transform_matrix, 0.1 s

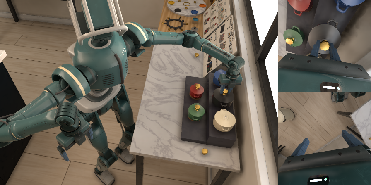R 274 -382 379, 0 0 -100, 0 100 0, 110. L 546 426 188, 0 0 -100, 77 64 0, 31. Base. Camera 737 -598 1216, -41 52 -75, 78 63 1
right matrix: -1.000 0.000 0.000 0.274 0.000 1.000 0.000 -0.382 0.000 0.000 -1.000 0.379; gripper: 0.110
left matrix: -0.643 0.766 0.001 0.546 0.766 0.643 -0.002 0.426 -0.002 0.000 -1.000 0.188; gripper: 0.031
base: 0.000 0.000 0.000

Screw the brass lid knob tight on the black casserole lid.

right matrix: -1.000 0.000 0.000 0.275 0.000 1.000 0.000 -0.381 0.000 0.000 -1.000 0.379
left matrix: -0.216 0.976 0.000 0.545 0.976 0.216 -0.002 0.425 -0.002 0.000 -1.000 0.184; gripper: 0.000
